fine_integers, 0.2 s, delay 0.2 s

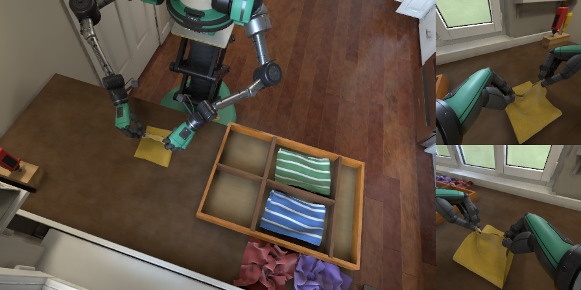R 630 -44 820, 0 56 -83, 99 12 8, 0, tips 16 40 125, 21 52 126, 2 50 126, -12 47 122, -28 49 109. L 632 63 820, -1 -57 -82, -99 12 -7, 0, tips 16 -39 124, 22 -49 125, 5 -51 126, -13 -47 122, -28 -49 109. Base. Camera 1083 352 1764, -47 -8 -88, -30 95 7
62990,-4366,82042,-17542,-20271,-6203,0,1600,3997,12471,2141,5157,12604,165,4996,12615,-1248,4690,12157,-2760,4917,10918,63223,6322,82016,17494,-20199,6205,0,1615,-3914,12421,2198,-4927,12533,506,-5060,12588,-1251,-4695,12198,-2763,-4908,10923,0,0,0

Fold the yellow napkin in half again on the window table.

64995,-4407,79848,-17572,-19335,-4873,0,1886,7008,11039,1890,3131,11669,448,4040,12089,-1248,4685,12157,-2764,4943,10917,65110,6341,79901,17419,-19431,4972,0,1872,-6764,11069,1865,-3236,11756,503,-4175,12112,-1249,-4765,12193,-2749,-4987,10922,3,-1,0
